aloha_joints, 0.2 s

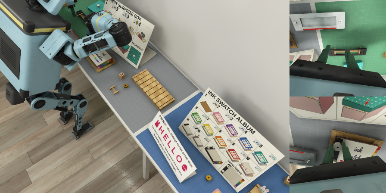R joints -37 140 66 136 -83 72 73, 345 -152 51, -1 0 -100, 31 -95 0, 25. L joints 125 35 -76 126 -75 101 -111, 368 119 150, 0 0 -100, 40 92 0, 46. Torso joints 383. Base. Camera -216 -1158 1168, 38 38 -84, 71 -70 0
[2.184, 0.619, -1.333, 2.204, -1.317, 1.756, -1.931, 0.42, -0.654, 2.447, 1.150, 2.373, -1.440, 1.250, 1.269, 0.22, 0.383, 0.000, 0.000, 0.000]

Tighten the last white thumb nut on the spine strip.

[2.182, 0.620, -1.334, 2.204, -1.319, 1.755, -1.933, 0.42, -0.637, 2.454, 1.129, 2.370, -1.437, 1.227, 1.748, 0.19, 0.384, 0.000, 0.000, 0.000]
